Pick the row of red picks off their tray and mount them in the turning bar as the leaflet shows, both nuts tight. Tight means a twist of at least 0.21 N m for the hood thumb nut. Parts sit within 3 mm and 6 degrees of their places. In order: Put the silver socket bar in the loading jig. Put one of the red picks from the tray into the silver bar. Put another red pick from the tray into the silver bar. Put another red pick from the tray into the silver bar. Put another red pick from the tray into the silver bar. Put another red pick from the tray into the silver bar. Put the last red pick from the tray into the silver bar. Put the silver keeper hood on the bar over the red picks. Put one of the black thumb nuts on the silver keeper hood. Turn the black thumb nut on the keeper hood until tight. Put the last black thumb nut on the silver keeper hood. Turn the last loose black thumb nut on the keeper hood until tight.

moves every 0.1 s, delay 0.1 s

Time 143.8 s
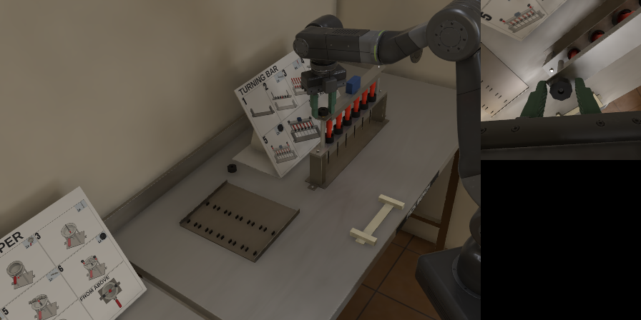C536 R540686547500600500594500533038e596601478

hold
hold
R501499499500501500500
R501500499500508500500
R501500499500517500490
R501500499500533500500
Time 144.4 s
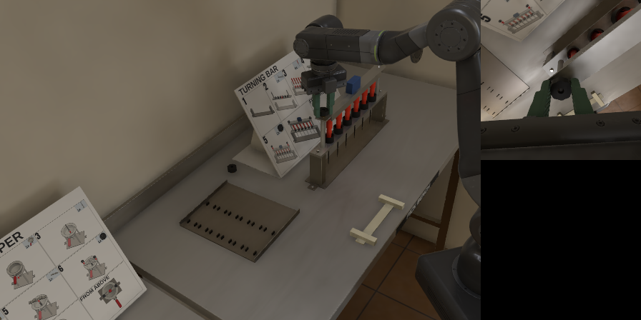C536 R541686547500600500596500528027e596601478

R501500500500547500500
R501500500500552500500
R501500499500553500500
R501500499500554500500
R501500499500554500500
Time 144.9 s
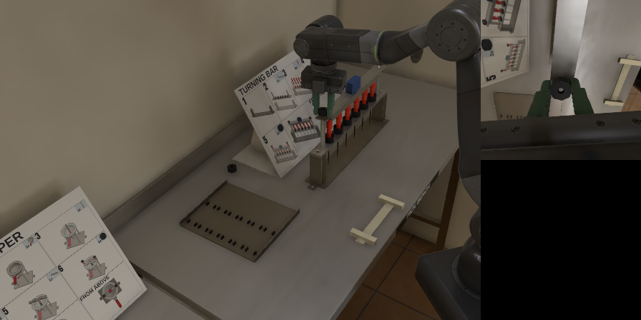C536 R540687547500600500585500447026e596601478

R501500499500554500500
R501500499500554500500
R501500499500553500500
R501500500499553500500
R501500500499554500500
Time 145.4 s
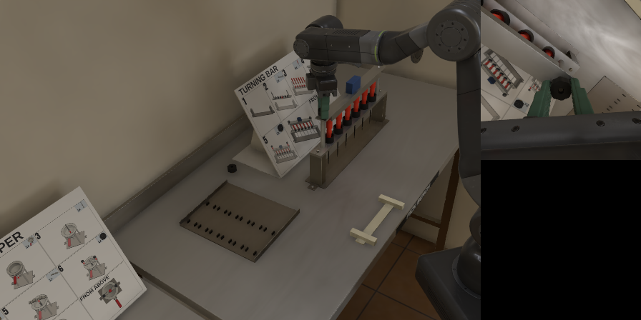C536 R540687547500600500498500400026e596601477

R501500499500554500500
R501500499500554500500
R501500499500554500500
R501500499500554500500
R501499499500553500500
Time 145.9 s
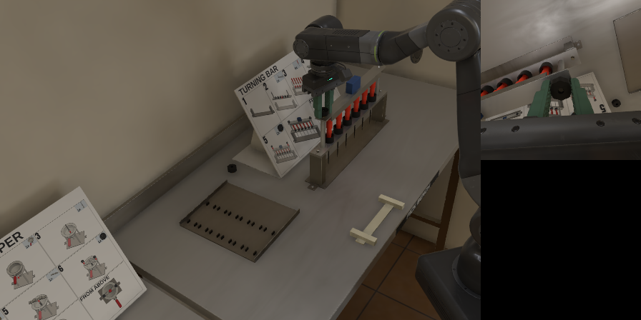C536 R540687547500600500413500451026e596601477

R501499499500553501500
R501499499500554501500
R501499500500554500500
R501500500500554500500
R501499499500554501500
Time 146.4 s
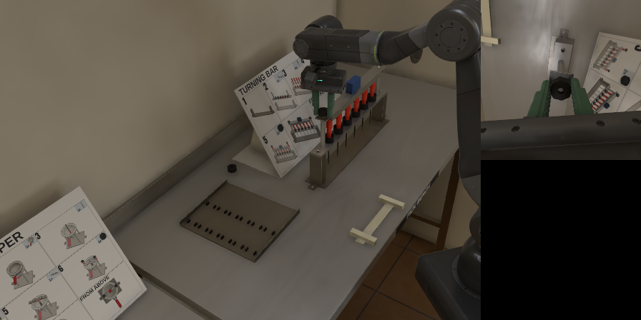C536 R540687547501600500413500549026e595601478

R501499499500553501500
R501499499500553500500
R501499499500554500500
R501499499500554500500
R501499499500550500500
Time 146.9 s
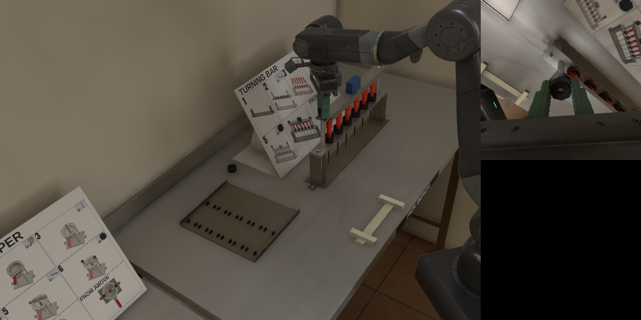C536 R541687547500600500497500600026e596601478

R501499499500531500500
hold
hold
R501499499500500500500
R501499499500500500515
R501499499500500500512
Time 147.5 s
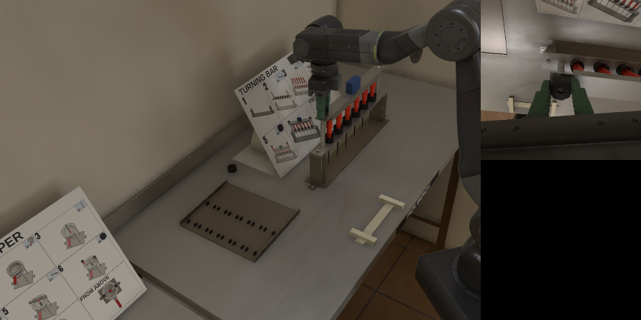C536 R541687547500600500544500590026e596601478

hold
hold
R501499500500499500500
R501499500500492500500
R501499499500483500500
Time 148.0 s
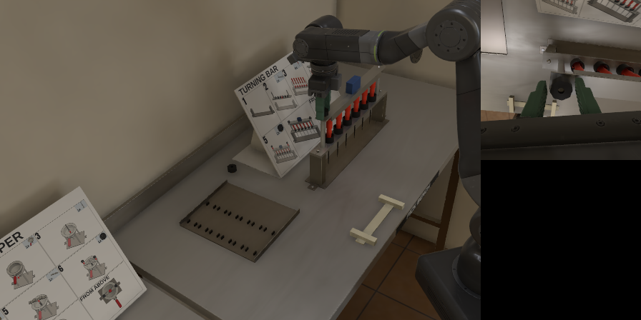C536 R540687547500600499543500590038e595601478

R501499499501468500500
R501499499501453501500
R502500499500447500500
R502500500500447500500
R501499500500447500500
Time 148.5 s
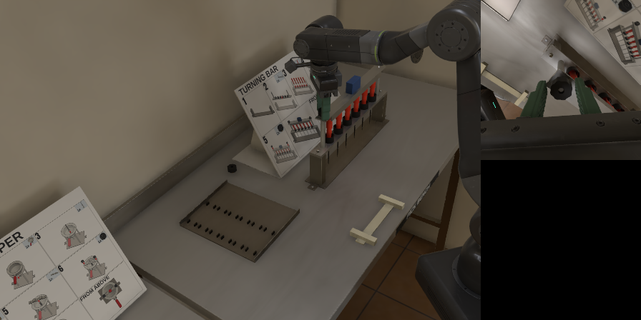C536 R541687547500600500477500597038e596601477

R501499499500446500500
R501499499500446500500
R501499499500447500500
R501499499500447500500
R501500499500446500500
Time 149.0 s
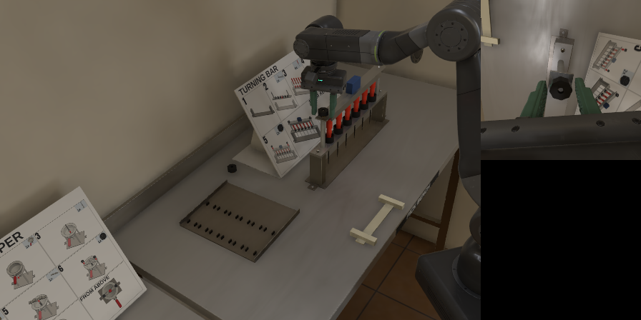C536 R540687547500600500405500530038e596601477

R501500500500446500500
R501499500500447500500
R501499499500447500500
R501499499500446500500
R501499499500446500500
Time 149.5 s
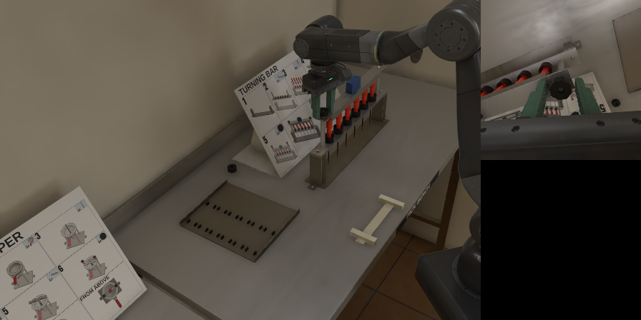C536 R540687547500600500425500434038e596601478

R501499500500447500500
R502499500500447500500
R502499499500446500500
R501499499501446500500
R501499499501447500500
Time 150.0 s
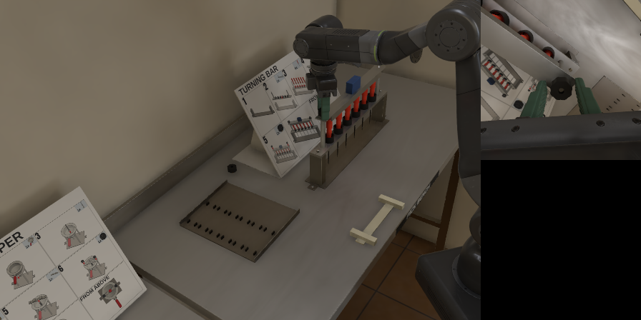C536 R541687547500600499518499402038e596601478

R501500499500447500500
R501500499500446500500
R501499500500446500500
R501499499500447500500
R501499499500447500500
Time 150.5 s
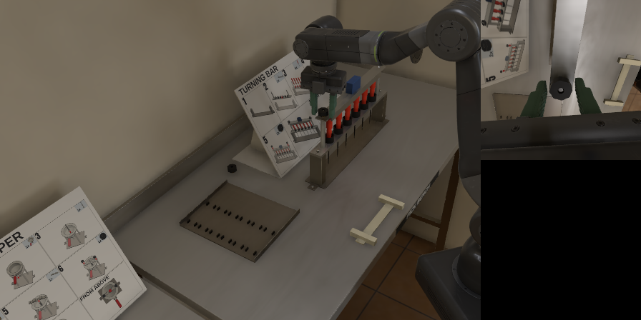C536 R540687547500600500594500465038e595601478

R501499499500450501500
R501499500500469501500
R501499500500490500500
hold
R501499499500500500482
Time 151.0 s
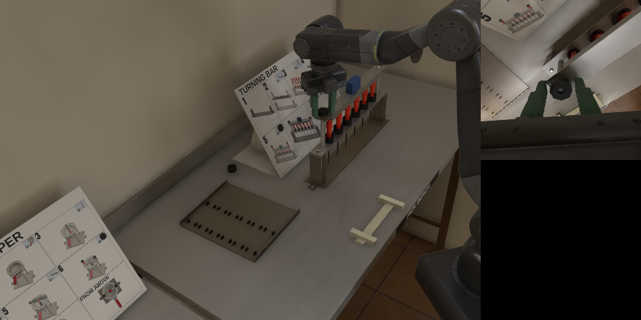C536 R540687547500600500595500532038e596601478

hold
hold
hold
hold
hold
R501500499500501500500
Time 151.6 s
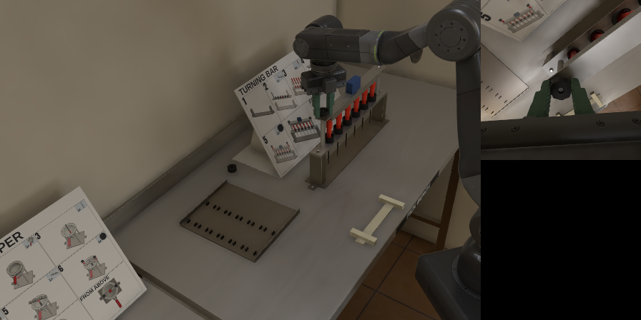C536 R540687547500600500595500533027e596601478

R501500499500508500500
R501501499500518500490
R501501499500533500500
R501501499500546500500
R501501499500552500500
